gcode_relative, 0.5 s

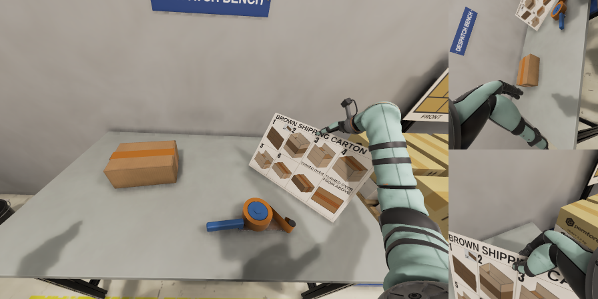R 528 -577 252, 53 48 -70, 42 -87 -27, 0, tips 13 30 105, 17 42 105, 4 43 104. L 352 456 341, 24 25 -94, -71 71 0, 81, tips 13 11 103, 18 -89 104, 4 -89 106. Base. Head -18 31. Camera 152 -28 568, 74 -27 -62, -31 -95 4

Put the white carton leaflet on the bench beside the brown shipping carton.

T1 G91 G1 X1.0 Y-0.1 Z20.0
T1 M100 (thumb) 2.9 13.9 -10.5
T1 M100 (index) -2.0 -9.0 -5.7
T1 M100 (middle) 0.0 -4.0 -2.2
